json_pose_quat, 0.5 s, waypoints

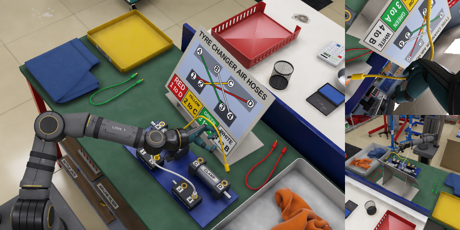R 642 -162 232, 48 -85 -20, 87 48 6, 19, tips 14 17 90, 14 62 92, 5 36 62. Base. Camera 36 -594 1315, 41 45 -80, 77 -63 4
{"arm": {"position": [0.642, -0.162, 0.232], "rotation": [0.557, 0.408, 0.657, -0.303], "gripper": 0.019, "thumb": [0.014, 0.017, 0.090], "index": [0.014, 0.062, 0.092], "middle": [0.005, 0.036, 0.062]}, "base": [0.000, 0.000, 0.000]}

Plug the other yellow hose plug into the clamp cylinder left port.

{"arm": {"position": [0.641, -0.162, 0.226], "rotation": [0.562, 0.406, 0.652, -0.307], "gripper": 0.020, "middle": [0.005, 0.037, 0.062]}}
